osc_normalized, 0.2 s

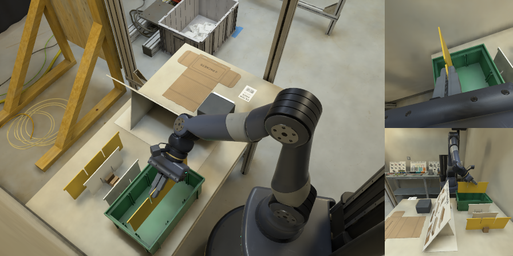R 462 46 230, 35 70 -62, 89 -45 0, 3. Base. Camera 279 384 1143, 10 -54 -84, -98 -18 -1

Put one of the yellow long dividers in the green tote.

[-0.001, 0.015, -0.070, 0.004, -0.013, 0.000, 1.00, 0.000, 0.000, 0.000]
